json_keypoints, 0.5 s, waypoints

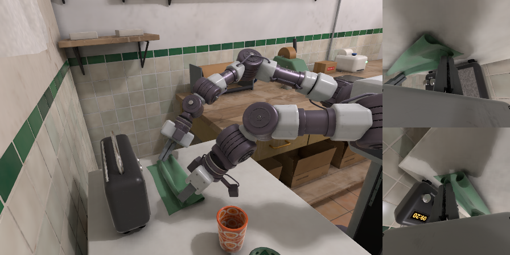R 760 -317 868, 68 22 -69, -72 35 -60, 3. L 760 -118 868, 54 -32 -78, 73 63 26, 3. Camera 893 324 1303, -33 -84 -43, -92 39 -5
{"right": {"points": [678.1, -344.3, 951.1, 768.4, -321.4, 874.6, 751.9, -313.4, 861.0]}, "left": {"points": [694.9, -79.6, 961.2, 768.4, -110.4, 870.8, 752.0, -124.7, 865.0]}}

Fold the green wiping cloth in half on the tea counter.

{"right": {"points": [687.9, -344.1, 963.1, 793.1, -329.0, 898.7, 746.4, -306.4, 860.1]}, "left": {"points": [705.2, -79.3, 972.9, 794.4, -96.2, 887.9, 746.6, -137.7, 871.2]}}
